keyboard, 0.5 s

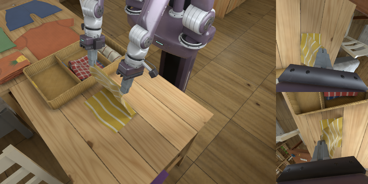R -206 578 610, -15 93 -32, 68 34 65, 2. L -55 580 459, -29 93 -24, -67 -37 -64, 2. Base. Camera 831, 0 79 61, 100 1 0

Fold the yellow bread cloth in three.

R> a29 f27 s25 i2 e1 x2 L> a29 f28 s24 i1 l1 x1
